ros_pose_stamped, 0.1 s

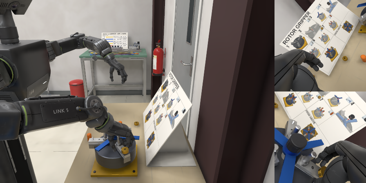R 484 -220 118, 1 0 -100, 92 40 1, 30, tips 11 17 105, 20 60 105, 5 61 105, -8 34 55, -18 33 50. L 443 220 214, 0 0 -100, -90 43 0, 55, tips 13 -5 104, 20 -73 106, 6 -73 105, -8 -34 56, -18 -33 50. Base. Camera 535 -758 542, 1 93 -38, 100 -2 -1
right_pose: {position: {x: 0.4836, y: -0.2202, z: 0.1177}, orientation: {x: 0.547, y: 0.837, z: 0.002, w: 0.002}}
right_gripper: {position: 0.0304}
right_thumb: {thumb_x: 0.0114, thumb_y: 0.0174, thumb_z: 0.1047}
right_index: {index_x: 0.0198, index_y: 0.0599, index_z: 0.1052}
right_middle: {middle_x: 0.0051, middle_y: 0.0608, middle_z: 0.1055}
right_ring: {ring_x: -0.0080, ring_y: 0.0341, ring_z: 0.0551}
right_little: {little_x: -0.0175, little_y: 0.0328, little_z: 0.0502}
left_pose: {position: {x: 0.4435, y: 0.2198, z: 0.2139}, orientation: {x: -0.536, y: 0.844, z: -0.002, w: 0.001}}
left_gripper: {position: 0.0551}
left_thumb: {thumb_x: 0.0127, thumb_y: -0.0055, thumb_z: 0.1044}
left_index: {index_x: 0.0197, index_y: -0.0732, index_z: 0.1057}
left_middle: {middle_x: 0.0055, middle_y: -0.0733, middle_z: 0.1050}
left_ring: {ring_x: -0.0081, ring_y: -0.0338, ring_z: 0.0556}
left_little: {little_x: -0.0176, little_y: -0.0332, little_z: 0.0500}
base: {forward: 0.0000, left: 0.0000, turn_left: 0.000}

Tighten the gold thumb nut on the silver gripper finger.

right_pose: {position: {x: 0.4936, y: -0.2475, z: 0.1171}, orientation: {x: 0.548, y: 0.836, z: 0.001, w: 0.001}}
right_gripper: {position: 0.0279}
right_thumb: {thumb_x: 0.0134, thumb_y: 0.0190, thumb_z: 0.1046}
right_index: {index_x: 0.0198, index_y: 0.0604, index_z: 0.1051}
right_middle: {middle_x: 0.0048, middle_y: 0.0590, middle_z: 0.1047}
right_little: {little_x: -0.0173, little_y: 0.0329, little_z: 0.0503}
left_pose: {position: {x: 0.4427, y: 0.2211, z: 0.2128}, orientation: {x: -0.536, y: 0.844, z: -0.002, w: 0.001}}
left_gripper: {position: 0.0555}
left_thumb: {thumb_x: 0.0130, thumb_y: -0.0054, thumb_z: 0.1043}
left_index: {index_x: 0.0198, index_y: -0.0736, index_z: 0.1058}
left_middle: {middle_x: 0.0047, middle_y: -0.0728, middle_z: 0.1050}
left_little: {little_x: -0.0179, little_y: -0.0332, little_z: 0.0495}
base: {forward: -0.0001, left: 0.0007, turn_left: 0.003}
